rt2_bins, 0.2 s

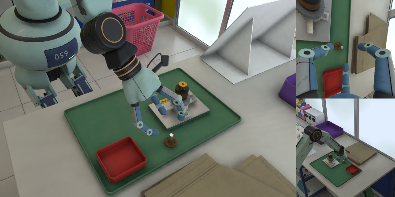R 607 -76 93, 55 22 -81, 69 -66 29, 67, tips 0 -42 146, 36 21 146, -36 21 146. Camera 822 -419 531, -46 58 -68, 77 64 3

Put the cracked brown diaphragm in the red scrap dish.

0 130 129 126 128 128 128 150 128 133 128 123 126 128 133 125 128
